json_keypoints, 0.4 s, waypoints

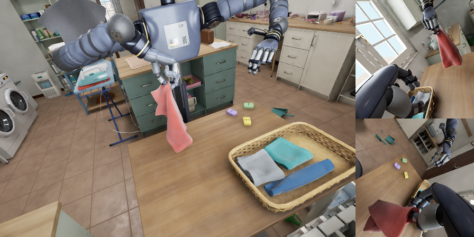R 489 -181 331, 24 -2 -97, -16 99 -6, 0, tips 18 44 122, 24 58 125, 5 53 124, -10 43 56, -22 42 51. L 485 185 284, 19 -43 -88, -48 74 -47, 30, tips 15 -25 124, 24 -69 125, 7 -69 125, -10 -40 66, -21 -39 59. Base. Camera 1017 -300 584, -78 19 -59, 34 93 -15
{"right": {"points": [460.0, -178.1, 447.6, 490.3, -190.5, 331.7, 487.2, -170.8, 330.5], "thumb": [18.0, 44.5, 121.7], "index": [23.6, 58.1, 125.2], "middle": [4.8, 53.0, 123.5], "ring": [-10.0, 42.7, 55.7], "little": [-21.9, 41.7, 51.0]}, "left": {"points": [461.8, 235.8, 389.7, 473.2, 203.0, 272.2, 497.1, 166.0, 295.4], "thumb": [14.8, -24.5, 123.9], "index": [23.9, -69.3, 125.1], "middle": [6.6, -69.4, 125.1], "ring": [-10.0, -40.3, 66.0], "little": [-21.3, -39.0, 59.4]}, "base": [0.0, 0.0, 0.000]}

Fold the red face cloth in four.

{"right": {"points": [462.2, -173.0, 445.4, 484.5, -191.2, 328.5, 486.7, -171.4, 327.5], "thumb": [17.9, 61.7, 113.6], "index": [21.1, 45.0, 120.2], "middle": [5.1, 46.8, 119.6], "ring": [-10.5, 42.1, 55.6], "little": [-21.4, 41.8, 51.2]}, "left": {"points": [461.5, 213.2, 396.7, 464.4, 176.5, 279.8, 493.1, 142.2, 302.0], "thumb": [14.9, -24.8, 123.9], "index": [23.9, -68.9, 125.1], "middle": [6.6, -68.8, 125.0], "ring": [-10.0, -40.1, 66.1], "little": [-21.1, -39.0, 59.5]}}
